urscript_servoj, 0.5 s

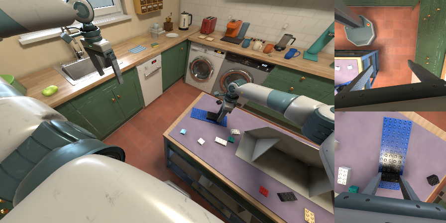R joints 83 9 -105 63 -89 72 -46, 709 -36 903, 0 0 -100, 98 18 0, 62. L joints 13 106 -4 117 108 -91 25, 400 543 1204, 0 0 -100, 0 100 0, 128. Torso joints 814. Base. Camera 121 42 1534, 54 32 -78, 51 -86 0
servoj([1.4463, 0.1651, -1.8407, 1.1017, -1.5510, 1.2584, -0.8016]) # right
rq_move(131) # right
servoj([0.2254, 1.8413, -0.0660, 2.0360, 1.8804, -1.5963, 0.4311]) # left
rq_move(0) # left
set_torso([0.814])
set_base([0.000, 0.000, 0.0000])

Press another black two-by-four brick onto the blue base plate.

servoj([1.4391, 0.1581, -1.8426, 1.0948, -1.5547, 1.2535, -0.8000]) # right
rq_move(151) # right
set_base([0.000, 0.000, -0.0001])
